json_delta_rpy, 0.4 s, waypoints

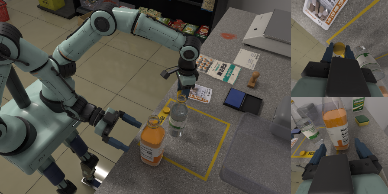R 401 76 91, 94 14 -31, 14 -99 -1, 94. L 468 352 91, 0 -1 -100, 65 -76 0, 39. Camera 668 -279 793, -34 57 -75, 86 51 0

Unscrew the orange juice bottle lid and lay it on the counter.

{"right": {"position": {"x": -5.8, "y": -1.3, "z": 0.0}, "rotation": {"roll": -0.7, "pitch": 0.0, "yaw": 0.0}}, "left": {"position": {"x": 7.5, "y": 6.8, "z": -72.0}, "rotation": {"roll": 0.1, "pitch": 0.0, "yaw": -12.1}, "grip": 0.31}}
